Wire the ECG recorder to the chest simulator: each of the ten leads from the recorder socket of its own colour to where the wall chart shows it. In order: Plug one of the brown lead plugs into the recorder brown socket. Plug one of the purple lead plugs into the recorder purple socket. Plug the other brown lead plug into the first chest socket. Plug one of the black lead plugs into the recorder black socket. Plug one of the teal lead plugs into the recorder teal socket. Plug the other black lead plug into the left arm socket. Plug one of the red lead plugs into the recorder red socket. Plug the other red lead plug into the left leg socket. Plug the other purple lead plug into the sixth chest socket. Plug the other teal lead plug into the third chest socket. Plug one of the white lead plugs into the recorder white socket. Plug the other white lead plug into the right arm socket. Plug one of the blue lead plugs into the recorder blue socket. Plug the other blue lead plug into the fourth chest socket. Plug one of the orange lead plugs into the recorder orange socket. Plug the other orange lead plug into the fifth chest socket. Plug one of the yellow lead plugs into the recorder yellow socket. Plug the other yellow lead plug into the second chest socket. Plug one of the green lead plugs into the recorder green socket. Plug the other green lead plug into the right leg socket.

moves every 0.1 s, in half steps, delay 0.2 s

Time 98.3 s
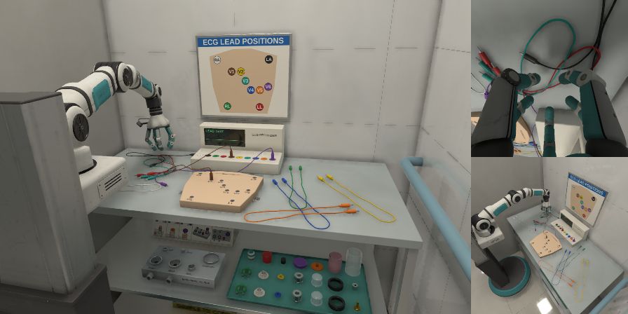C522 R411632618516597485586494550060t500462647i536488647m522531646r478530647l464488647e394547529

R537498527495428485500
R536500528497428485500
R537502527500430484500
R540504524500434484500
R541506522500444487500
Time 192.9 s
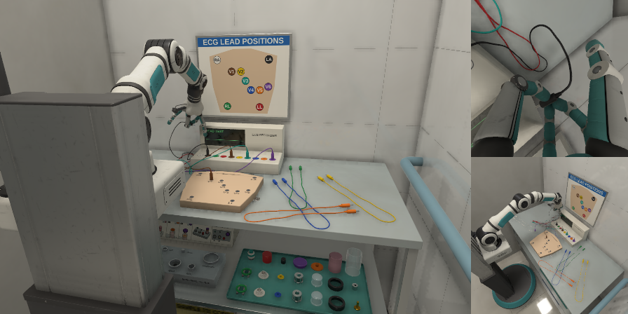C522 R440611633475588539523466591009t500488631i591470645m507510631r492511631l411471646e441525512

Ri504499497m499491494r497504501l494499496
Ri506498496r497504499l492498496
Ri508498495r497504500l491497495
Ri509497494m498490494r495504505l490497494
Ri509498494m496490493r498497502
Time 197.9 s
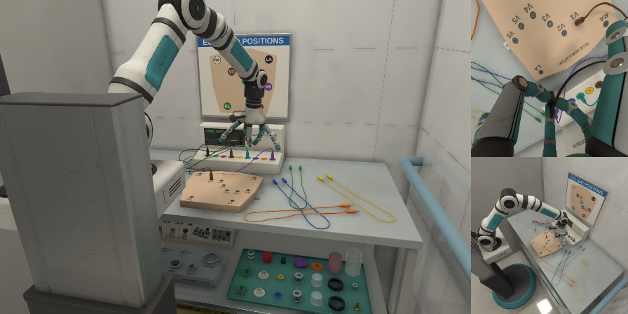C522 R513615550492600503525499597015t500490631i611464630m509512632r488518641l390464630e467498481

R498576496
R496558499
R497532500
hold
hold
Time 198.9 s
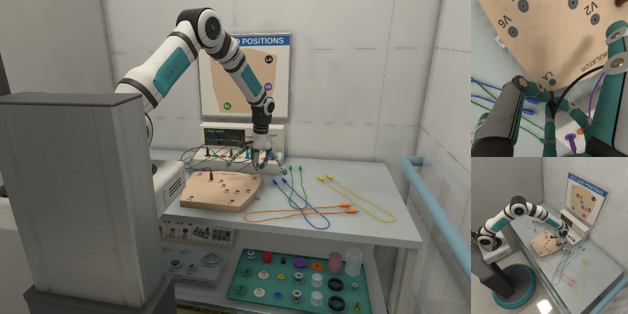C522 R516635549492600502525500597015t500490631i611464630m509512632r488518641l390464630e472506487

hold
hold
R497502500498500496500
R496506502498498490500
R497508503496500489500
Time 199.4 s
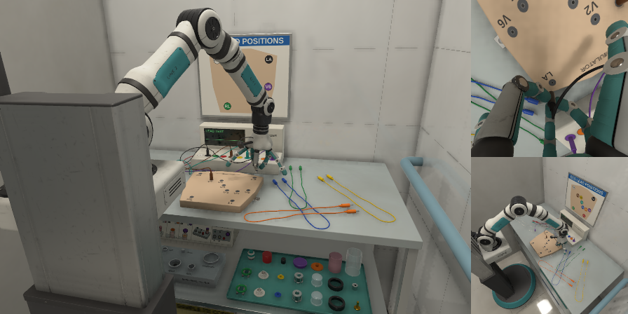C522 R516635549493600502525500597015t500490631i611464630m509512632r488518641l390464630e472506487

R497506503498500490500
R499504502498500493500
hold
hold
R494500498
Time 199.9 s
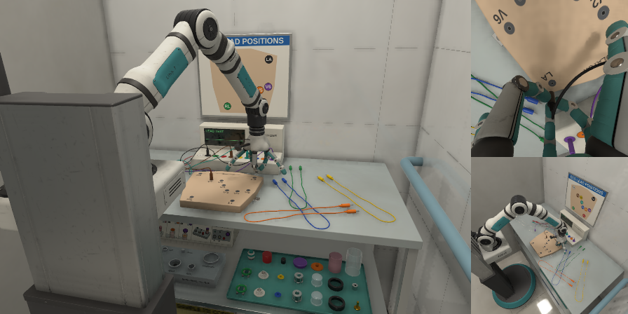C522 R516637550500600500525500597015t500490631i611464630m509512632r488518641l390464630e470507489

R490504497
R489506498
R490504497
R493504496
R497506497
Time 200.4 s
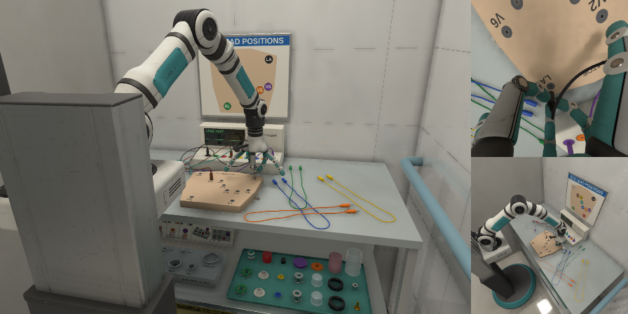C522 R514639550500600500525500597015t500490631i611464630m509512632r488518641l390464630e470507489

R500508497
R501506498
R500504500
R498506499
hold
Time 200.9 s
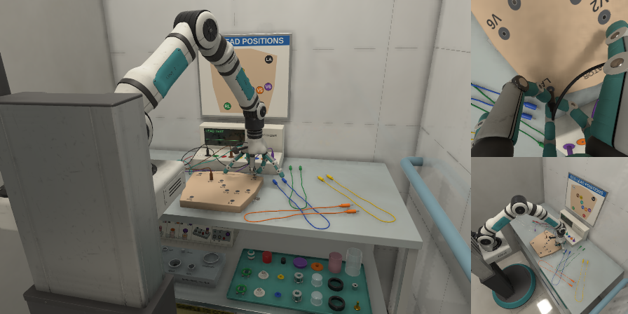C522 R513640550500600500525500597015t500490630i611464630m509512632r488518641l390464630e470508489

hold
hold
R501502498
hold
R500504497
R500506497
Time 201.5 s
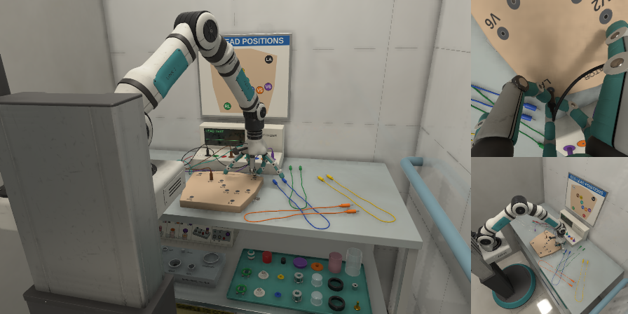C522 R513641550500600500525500597015t500490630i611464630m509512632r488518641l390464630e470508490

R500506497
R500504497
R500504497
hold
hold
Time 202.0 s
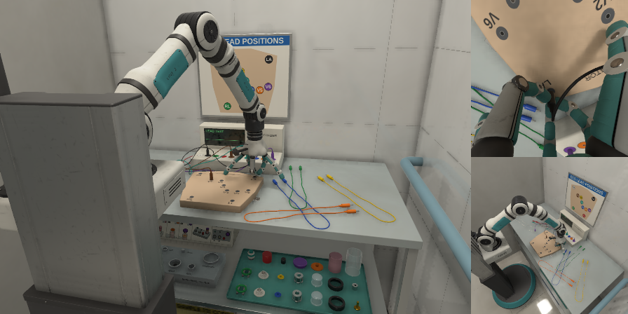C522 R513642549500600500525500597015t500490630i611464630m509512632r488518641l390464630e470508490

Rt500506495i501500499m496491493r499500500
Rt500502499i501500500m498497498r499500500l499500500
Rt500499500i501500500m500500501r500501500l500499500
R498502499i499500500m501500500r500501500l501500500
R498502499t500499500m501501500
Rt500499500i499500500r499501500
Rt500497500m502503500r498503500
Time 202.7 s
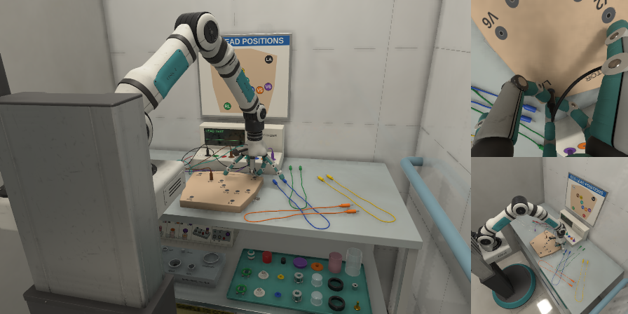C522 R513642550500600500525500597017t500488630i610464630m509513633r488519642l391465631e471509490

Rt500495500m503504500r497504499
Rt500496500m502503500
Rt500498501i502499499m501501500r500499496l496499498
Ri503499499m499499500r502496494l497499499
Rt500499502m499498500r503494494l500500501
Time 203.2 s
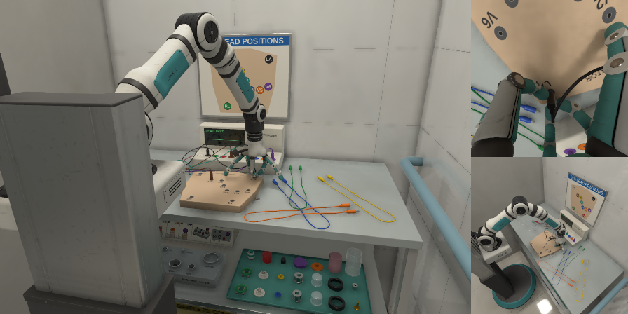C522 R513642550500600500525500597026t500484631i610464630m512516632r485522640l391465631e471509490

R498496499i501500500l499500500
R498488499r502497497l498499499
R497478500
R497472500r501498499l499500499
R498472499
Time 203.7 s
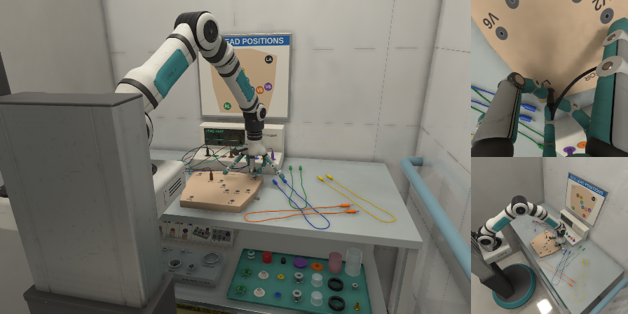C522 R513640550500600500525500597020t500483632i613464629m511514632r489516633l387463629e470507489

R498480499l499500499
Rl497499497
hold
Rl497499497
Rt500502500m499499500r502498499l499500499
Rt500505500m497496500r503496499
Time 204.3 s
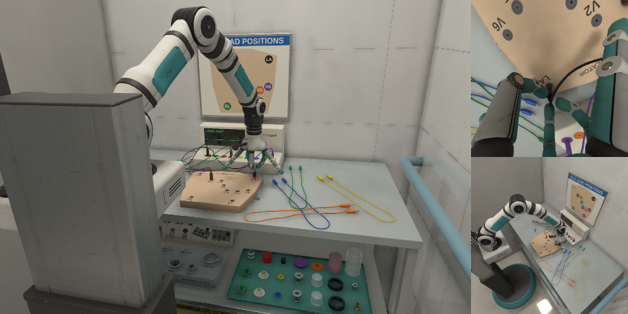C522 R513637550500600500525500597019t500483633i613464629m511514632r489514633l388464630e469505488

Rr503496500
Rt500505500m497496500r503496500l498499498
Rt500505500m497496500r503496500
Rt500505500m497496500r503496500
Rt500505500m497496500r503496500
Rt500503500m496496500r504495500
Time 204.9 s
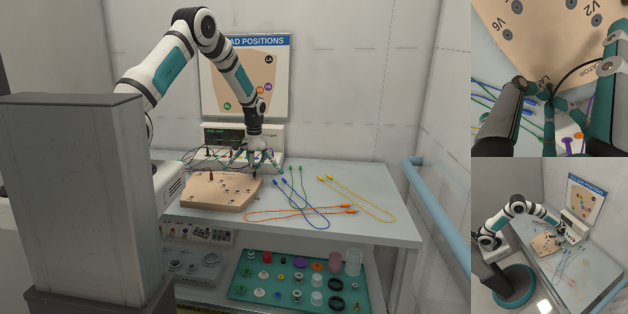C522 R513637550500600500525500597006t500490633i613464629m507509633r493509633l388464630e469505488

Rt500503498m498498498r503498498
Rt500509493i497501502m494493493r506493493l502501502
R501502498t500514488i494502505m491489488r509489488l505502504
R501504498t500516486i494502505m490487487r510488487l508503507
R500508497i494502505l508502506
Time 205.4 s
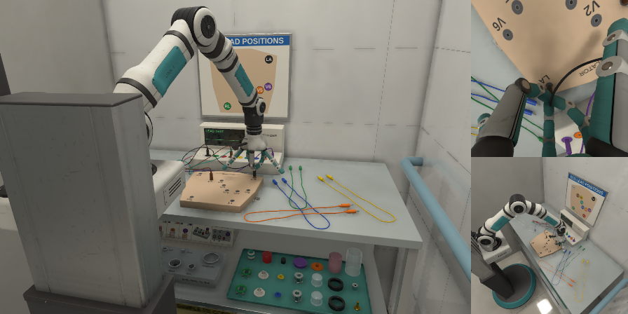C522 R513636550500600500525500597002t500492633i611464631m506508634r494507634l388464630e469505488

R498512499i494502505l505501504
R498516499i494502505l503501502
R498520499t500515487i494502504
R498526496i494502504
R498526499i494502504l502501501
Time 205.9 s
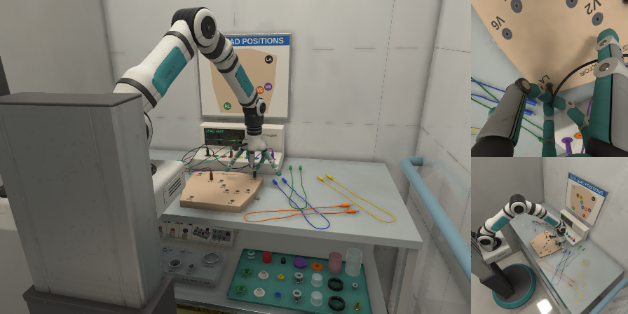C522 R513637550500600500525500597002t500493633i602467638m506507634r493507634l400467640e469506489

R498524499i494502504l503501502
Rl504501502
Ri498501501l504501502
R498518499
R498514499l504501502
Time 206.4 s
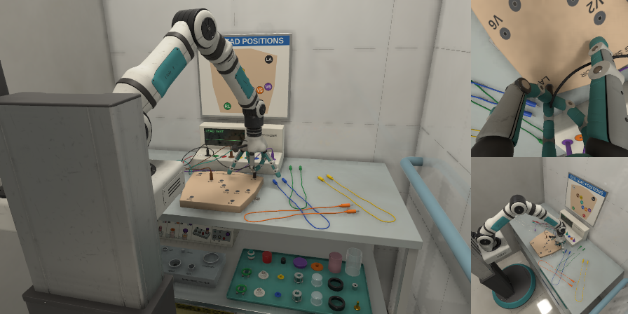C522 R513638550501600500525500597002t500492632i594470643m506507633r493507633l404469642e470507489

R498508499i498500500l504501502
R498504499
R498502499i497501501l503501501
Ri497501501
hold
